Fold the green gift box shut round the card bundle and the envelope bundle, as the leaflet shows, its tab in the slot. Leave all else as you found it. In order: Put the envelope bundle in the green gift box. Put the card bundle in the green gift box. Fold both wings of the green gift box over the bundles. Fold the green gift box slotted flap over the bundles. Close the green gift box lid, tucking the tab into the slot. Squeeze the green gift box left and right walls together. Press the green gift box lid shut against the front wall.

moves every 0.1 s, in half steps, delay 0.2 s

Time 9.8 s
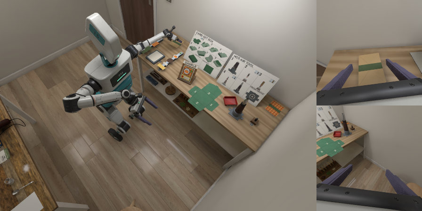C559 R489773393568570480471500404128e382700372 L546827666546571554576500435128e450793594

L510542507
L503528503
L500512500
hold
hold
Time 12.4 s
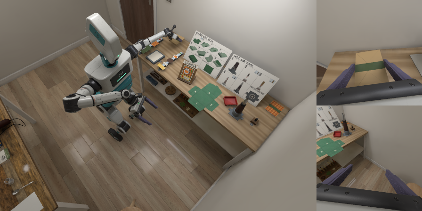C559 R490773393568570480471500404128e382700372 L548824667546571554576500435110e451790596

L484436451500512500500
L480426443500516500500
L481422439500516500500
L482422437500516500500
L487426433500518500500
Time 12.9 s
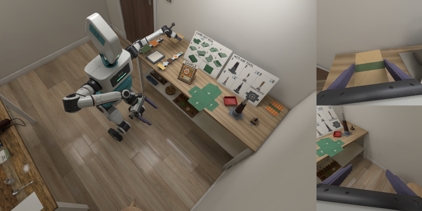C559 R489773393568570480471500404128e382700372 L545813659550570550571500429110e444790597

L492432427500520500500
L497438418500522500500
L503446410500526500500
L513456405500528500500
L520466401498528501500
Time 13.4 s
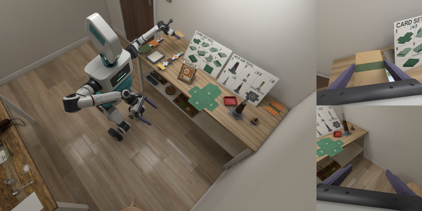C559 R489773393568570480471500404128e382700372 L541791637560569540556500417110e441788598

L525474399498530501500
L529482398500530500500
L531488398500530500500
L531490396498530501500
L531492396498532501500
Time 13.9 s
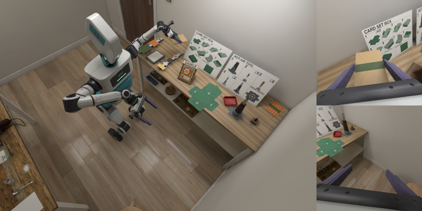C559 R489773393568570480471500404128e382700372 L547783610568569523532500405110e445786599

L530492402500530500500
L525492418499524498500
L517494437498518499500
L509496466498510501500
L504498491500504500500
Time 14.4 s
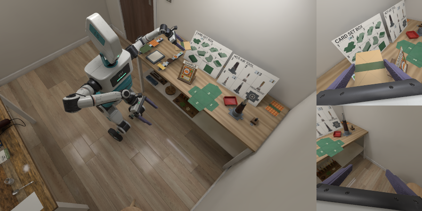C559 R490773393568570480471500404128e382700372 L555780583572569504506500400110e453783600

L500500500
hold
hold
hold
B501500498
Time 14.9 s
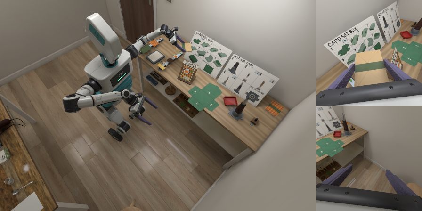C559 R489773393568570480471500404128e382700372 L556780579572569500501500400110e455782600

B504500491
B510500482
B515500472
R499502498 L503500497 B520499463
L501500498 B524499455
B527499447
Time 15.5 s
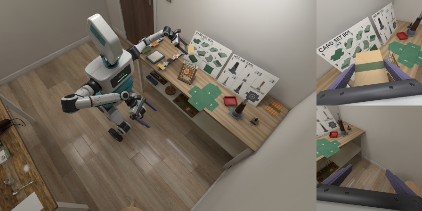C559 R488773386567570476466500406128e379700371 L564780569572569496495500400110e464782594

L501500498 B531498440
R499500498 B534498435
B537498430
L499500498 B539497426
B540497423
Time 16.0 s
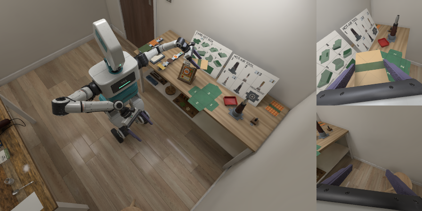C559 R476773359560570462447500415128e366700367 L590780520570569481474500403110e497782567

B540497422
B540497421
R498500501 B540497422
B540497425
B538497428
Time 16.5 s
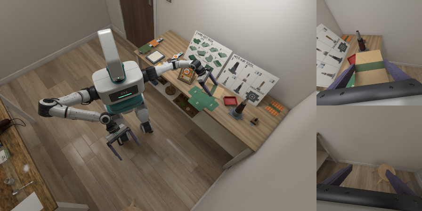C559 R451773326547570446425500434128e348700366 L607780447561570462447500415110e533782519

B535498432
B532498438
B529499445
R502500499 L501500502 B525499451
B521499459
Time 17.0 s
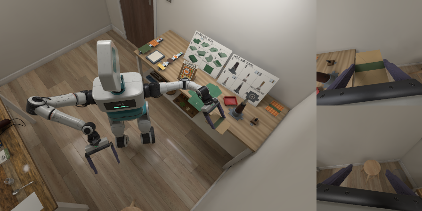C559 R420773303531570436410500457128e332701370 L603780377549570447426500432110e551782467

B516499468
L499498504 B512500478
B507500487
R504498501 L503500503
B501500502
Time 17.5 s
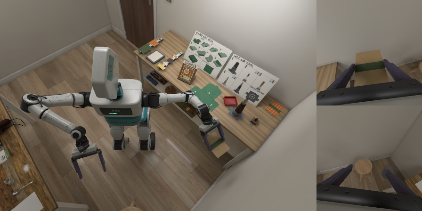C559 R401773295521570432404500471128e324700373 L593780342540570441417500444110e555782439

R501500502 B502500507
B504500512
B505500516
B506500519
B508501523
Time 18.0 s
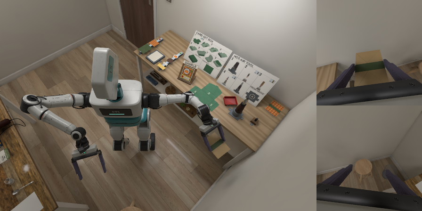C559 R403773294521570432405500470128e325700371 L594780342541569440417500444110e554782439

L500500500 B509501528
R501500498 B510500532
L501500502 B511500536
B513500540
R502500499 B514501544
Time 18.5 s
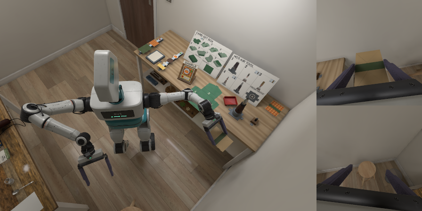C559 R417773287528570435408500460128e332700356 L602780355546569445424500435110e553782447

L500500500 B515501547
L501500502 B516501551
B517501554
B518501557
B519501560
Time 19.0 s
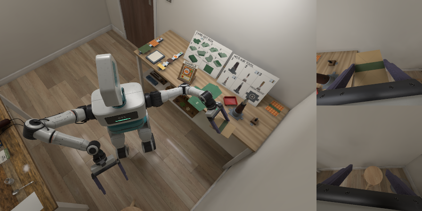C559 R441773279539570441416500445128e346700332 L612780379555569454436500423110e547782460

B520501564
B521501566
R502500501500498500500 B522501569
B522501571
L501500502 B523502573
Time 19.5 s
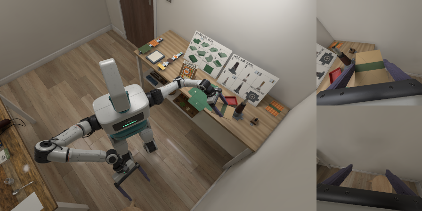C559 R477773275552571452432500427128e371700304 L618780413565569468456500410110e536782476

B524502575
B524502578
B525502580
B525502581
B526502582
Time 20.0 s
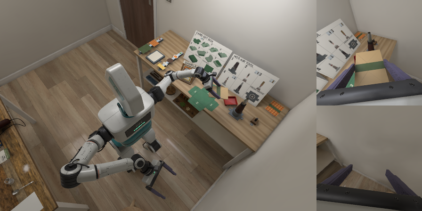C559 R519773282564571469456500410128e409700280 L615780455571569488484500401110e518782492

B526502583
B526502583
B526502584
B527502585
B527502585
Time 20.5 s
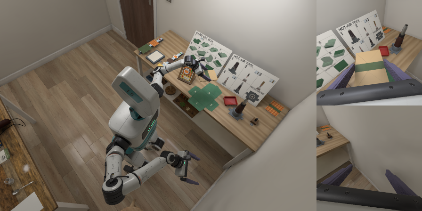C559 R561773304570571491487500401128e458700267 L598780498571569511516500401110e495782502

B527502585
B527502585
B526502585
B526502584
B526502583
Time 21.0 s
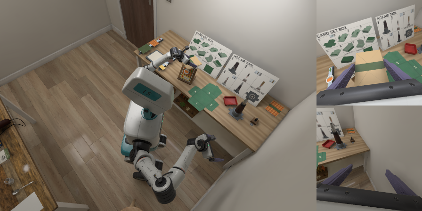C559 R595773339569571514520500402128e510700270 L567780534564569534547500412110e468782505

B526502582
B525502580
B525502579
B524501577
B524501575
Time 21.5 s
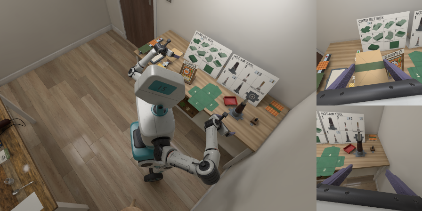C559 R616773381561571535550500413128e557700289 L527780558550569552573500431110e442782498

B523501573
B522502572
B522502569
B521501566
B520501563
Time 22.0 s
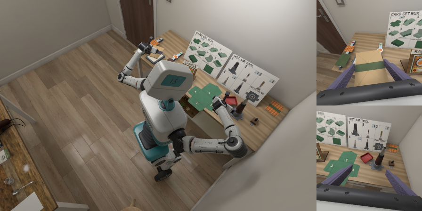C559 R622773424549571551573500432128e592700318 L486780567533569564589500455110e422782486

B519501560
L500500500 B518501557
B517501554
R501500498 B516501551
B515501547
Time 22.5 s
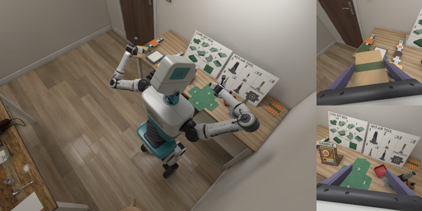C559 R618773459535571562587500451128e613700350 L451780566516569570598500478110e409782472

B513500543
B512500539
L502500499 B511500536
B510500532
L501500502 B509500528
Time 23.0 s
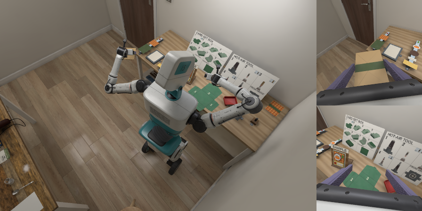C559 R609773484523571567594500467128e624700375 L426780560503569572600500496110e401782459

B508501524
B506501519
B505500515
R501500498500502500500 L502500499 B504499511
B502500507
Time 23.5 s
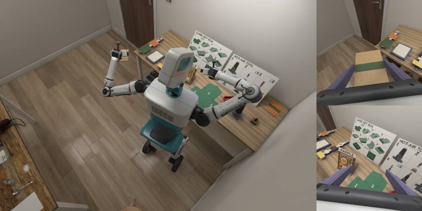C559 R602773498516571569597500477128e628700391 L413780554496569572600500506110e397782452

hold
hold
hold
hold
hold
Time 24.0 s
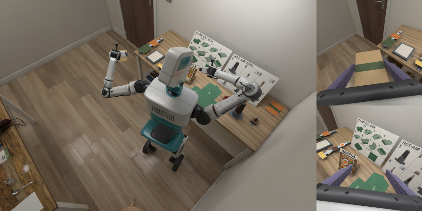C559 R600773500515571569598500479128e629700395 L410780553494569572600500508110e397782450

hold
R524496481500504500500e523522477 L524508495500510500500
R549494459502508499500e537536448 L549516488500522500500
R567492444502512499500e536536428 L566520483500528500500
R578490436502514499500e526534416 L576526481500534500500
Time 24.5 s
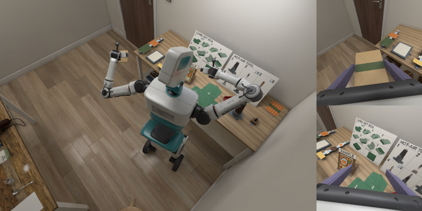C559 R602773499516571569597500477128e631702393 L412781553496570572600500505110e397783449

R581490433499514498500e518534408 L579528480500536500500
R583488433499516498500 L581528479500536500500
R583488433502516499500 L581528479500536500500
R583490433501516498500 L581528479499536498500
R582490431499516498500 L581528477499536498500
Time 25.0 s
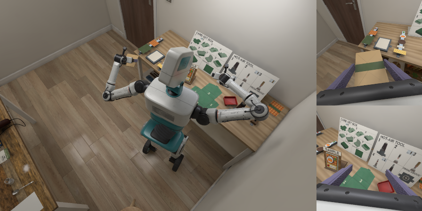C559 R623770482525569568594500465128e638713369 L432788547518569570597501474110e399787445

R582488431499516498500 L579528478500536500500
R584488430499516498500 L579528478500536500500
R585490432499516498500 L578528476498536501500e498494507
R583490433501516498500 L578528476498536501500e495490512
R584490430501518498500 L578528476500536500500e496492516
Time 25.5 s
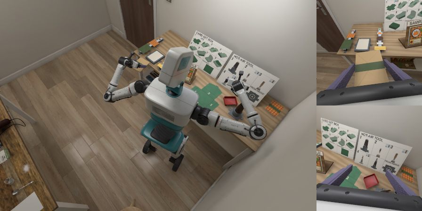C559 R648766461536568564587499452128e641738349 L457797541543569558580501440110e400790444

R584490430500518500500e488582489 L578526476500536500500
R586490430499516498500e485560492 L578526474500536500500
R587494432499516498500 L579526469500536500500
R590496435499518498500 L580524467500536500500
R593506440499516498500 L579522465500536500500
